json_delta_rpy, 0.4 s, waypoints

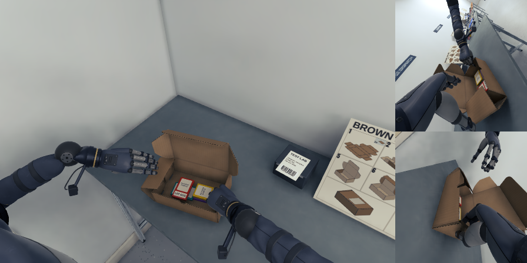R 496 -92 905, 50 10 -86, 16 97 20, 0, tips 14 39 124, 17 56 125, 6 45 63, -10 43 56, -22 41 51. L 442 173 1008, 55 -19 -81, -12 94 -31, 96, tips 15 12 123, 21 -104 125, 4 -105 125, -12 -102 123, -28 -100 105. Base. Camera 114 -277 1655, 61 39 -69, 47 -88 -9

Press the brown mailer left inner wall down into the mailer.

{"right": {"position": {"x": -0.3, "y": 0.0, "z": -2.4}, "rotation": {"roll": 0.0, "pitch": 0.2, "yaw": -0.2}, "thumb": {"thumb_x": 16.0, "thumb_y": 37.0, "thumb_z": -21.0}, "index": {"index_x": 8.0, "index_y": -33.0, "index_z": -19.0}, "middle": {"middle_x": 0.0, "middle_y": 0.0, "middle_z": -0.2}, "ring": {"ring_x": 0.3, "ring_y": -0.1, "ring_z": 0.0}, "little": {"little_x": 0.5, "little_y": 0.0, "little_z": 0.0}}, "left": {"position": {"x": 5.9, "y": 1.8, "z": -11.4}, "rotation": {"roll": -2.1, "pitch": -0.6, "yaw": -2.0}, "grip": 0.87, "thumb": {"thumb_x": 0.0, "thumb_y": -11.4, "thumb_z": 0.9}, "index": {"index_x": 0.0, "index_y": 10.0, "index_z": 0.2}, "middle": {"middle_x": -0.1, "middle_y": 8.4, "middle_z": 0.0}, "ring": {"ring_x": -0.2, "ring_y": 6.3, "ring_z": -1.2}, "little": {"little_x": 0.2, "little_y": 7.2, "little_z": 3.3}}}
